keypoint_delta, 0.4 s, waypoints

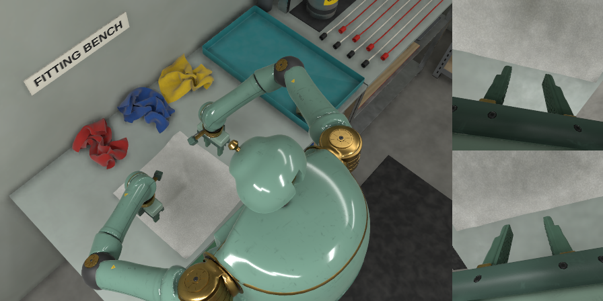R -34 1480 850, 1 100 -1, -76 1 65, 48. L -244 1478 598, 0 100 -1, 76 0 -64, 48. Base. Camera 2330, 1 87 49, 100 -1 0

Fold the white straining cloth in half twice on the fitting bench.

R498576496498501500498500500 L499576499500499502500499501 B500500500
